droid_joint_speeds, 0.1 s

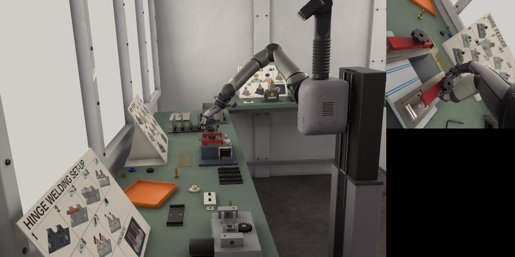R joints 159 48 0 117 -81 -17 26, 483 -248 965, 0 0 -100, 96 28 0, 41, tips 13 13 105, 20 66 105, 5 66 105, -8 34 55. Torso joints 772. Base. Camera 508 1406 1403, 4 -97 -25, -100 -2 -5

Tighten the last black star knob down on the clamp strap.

[-0.73, 0.84, 1.14, -0.51, 1.04, -0.96, -2.60, 0.50, 0.000, 0.000, 0.000, 0.000, 0.000, 0.000, 0.000, 0.000, 0.000, 0.000, 0.000, 0.000, 0.001, 0.000, 0.000, 0.00]
